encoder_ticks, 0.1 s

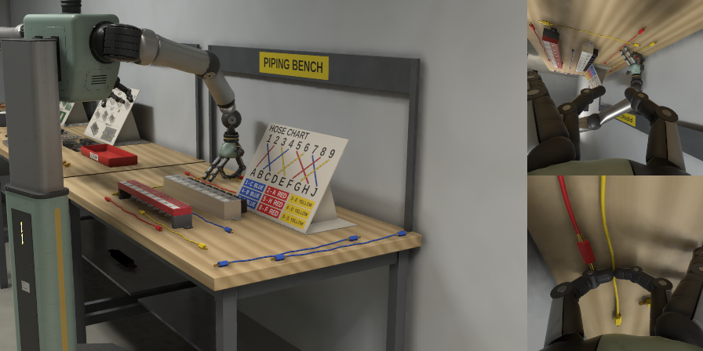R joints 80 6 -126 45 -56 19 -27, 636 -145 0, -2 1 -100, -96 27 2, 0, tips 0 -11 129, 23 103 129, 0 5 131, -23 103 129. L joints 101 87 -108 124 -42 30 -33, 433 224 296, 13 -78 -61, 99 16 0, 28, tips 0 24 145, 23 -101 130, 0 -22 147, -23 -101 130. Torso joints 877. Base. Camera -1370 -2075 608, 73 65 -21, 66 -75 0
2957,2119,612,2559,1414,2259,1737,0,0,-11,129,23,103,129,0,5,131,-23,103,129,3192,3037,822,3460,1568,2393,1668,28,0,24,145,23,-101,130,0,-22,147,-23,-101,130,877,0,0,2048

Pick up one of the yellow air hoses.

2953,2117,610,2553,1415,2262,1736,0,0,-10,128,23,102,130,0,3,131,-23,102,130,3192,3036,822,3458,1568,2393,1668,29,0,24,145,23,-103,129,0,-22,147,-23,-103,129,876,0,0,2048
